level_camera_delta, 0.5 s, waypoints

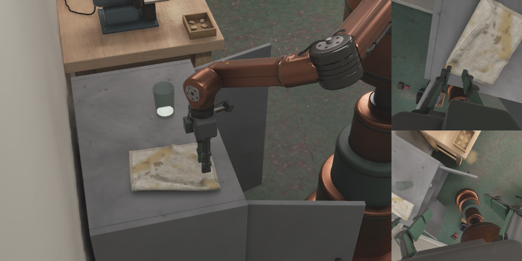R 165 851 1800, 0 100 0, 53 0 85, 138. L -7 1191 1202, 1 100 -2, -24 2 97, 34. Camera 2177, -2 67 75, 100 3 0

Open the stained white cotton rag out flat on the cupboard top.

R500500500 L497507516473502494494
